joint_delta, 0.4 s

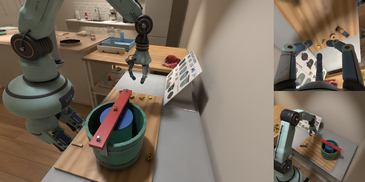R joints 0 24 98 -1 51 -112, 491 -5 984, -1 -1 -100, -37 93 -1, 44, tips 0 -30 146, 26 15 146, -26 15 146. Torso joints 280. Base. Camera 496 -586 1295, -3 83 -56, 100 6 4

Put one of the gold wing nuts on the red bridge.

R443582490493424177493t500504501i497498501m503498501 B500500500
